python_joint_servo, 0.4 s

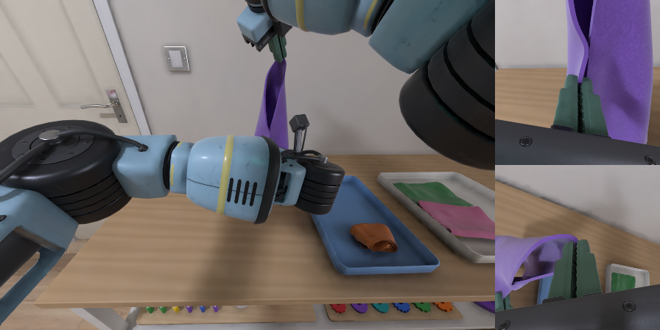R joints 160 -9 -88 30 63 -95 -1, 708 -75 1199, 69 -36 -63, 24 -70 67, 2. L joints 140 -4 -101 87 27 -101 81, 646 -50 987, 95 25 -17, 18 -91 -37, 3. Torso joints 262. Base. Head 0 32. Camera 247 0 1184, 85 0 -53, 0 -100 0
right.servo_j([2.794, -0.157, -1.533, 0.527, 1.108, -1.652, -0.013])
right.gripper.move(0.002)
left.servo_j([2.438, -0.071, -1.758, 1.515, 0.475, -1.760, 1.407])
left.gripper.move(0.003)
torso.move(0.262)
base.move(0.000, 0.000, 0.000)
head.move(0.000, 0.559)

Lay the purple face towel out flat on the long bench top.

right.servo_j([2.788, -0.107, -1.518, 0.597, 1.118, -1.636, -0.078])
right.gripper.move(0.000)
left.servo_j([2.478, 0.043, -1.748, 1.615, 0.517, -1.676, 1.277])
left.gripper.move(0.000)
